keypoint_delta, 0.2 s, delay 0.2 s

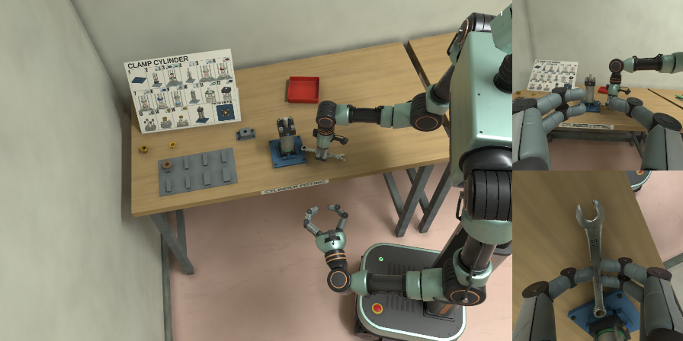R 133 1438 995, -1 100 -1, -37 -1 -93, 8, tips 0 -14 129, 12 11 130, -12 11 130. L 92 1237 662, -16 -11 98, 99 0 16, 29, tips 0 24 129, 12 -23 131, -12 -23 131. Base. Camera 2317, -7 84 54, 100 9 0

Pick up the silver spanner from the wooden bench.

R496500500497501492503501507t500502499i500498499m500498499 L500500500495500500504500501t500500500i500501500m500500500 B500500500
